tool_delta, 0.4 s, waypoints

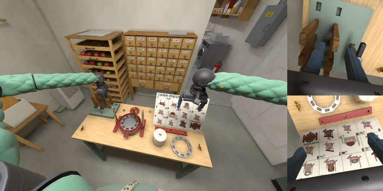R 274 445 381, 0 100 0, -99 0 17, 110. L -355 611 652, 0 100 0, -19 0 -98, 36. Camera 799, 0 67 74, 100 0 0

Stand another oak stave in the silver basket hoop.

R500500500500500500500 L499500532501500501500
